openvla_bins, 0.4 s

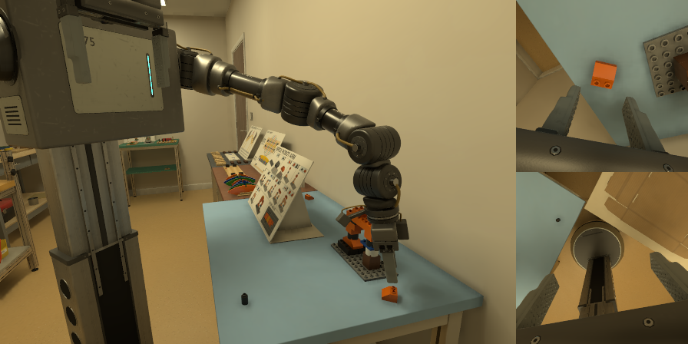R -185 -135 390, 3 97 23, -54 21 -81, 110. L 301 219 620, 22 96 14, 41 -22 88, 52. Camera 439, -3 -97 -23

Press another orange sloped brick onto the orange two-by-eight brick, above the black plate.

128 128 128 128 128 128 255 129 158 135 128 128 128 120
